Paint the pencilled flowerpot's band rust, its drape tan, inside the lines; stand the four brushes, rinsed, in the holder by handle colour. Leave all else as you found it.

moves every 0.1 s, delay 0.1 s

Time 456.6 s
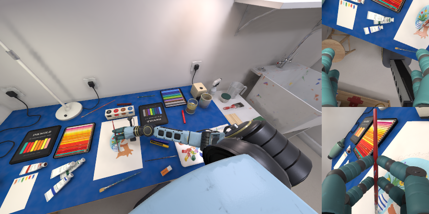C549 R434642326405531504525568569002t519491631i519509631m481510630r481491631e556609297 L375547269501600500582500557112t519566631i519434631m481434631r481566631e384526202 E466549

R502499503
R502500504
R502500504
hold
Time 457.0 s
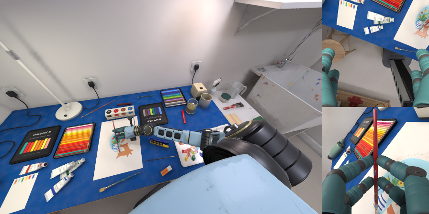C549 R434643327405531504525568569002t519491631i519509631m481510630r481491631e556609298 L375547269501600500582500557112t519566631i519434631m481434631r481566631e384526202 E466549

R501499501
hold
hold
hold
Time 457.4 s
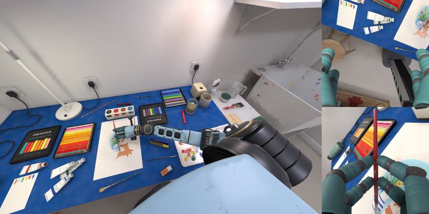C549 R434643327405531504525568569002t519491631i519509631m481510630r481491631e556609298 L375547269501600500582500557112t519566631i519434631m481434631r481566631e384526202 E466549

R501500501
R502500502
R502499504
R502499504
